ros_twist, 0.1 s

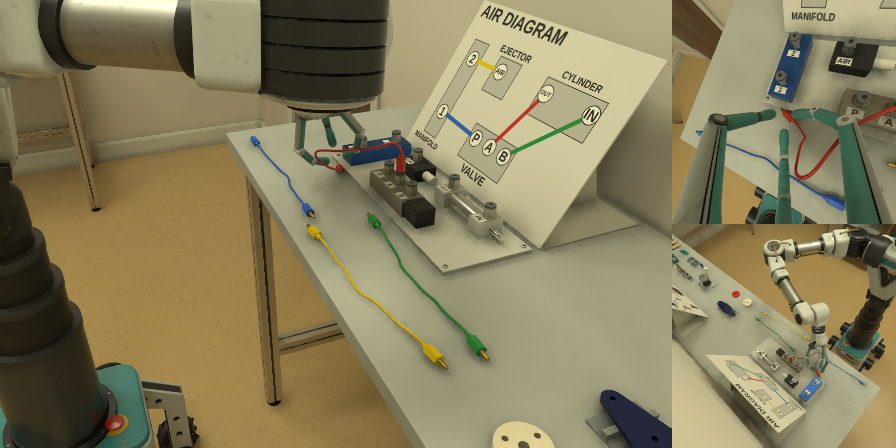R 553 -11 48, 38 39 -84, -17 -86 -48, 29, tips 0 -21 200, 18 10 199, -18 11 200. Base. Camera 162 -897 494, 35 78 -52, 91 -41 0

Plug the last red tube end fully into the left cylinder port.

twist: {linear: {x: 0.030, y: 0.014, z: -0.069}, angular: {x: 0.01, y: 0.01, z: 0.08}}
gripper: {position: 0.029}
thumb: {thumb_x: 0.000, thumb_y: 0.000, thumb_z: 0.000}
index: {index_x: 0.000, index_y: 0.000, index_z: 0.000}
middle: {middle_x: 0.000, middle_y: 0.000, middle_z: 0.000}
cmd_vel: {linear: {x: 0.000, y: 0.000}, angular: {z: 0.00}}
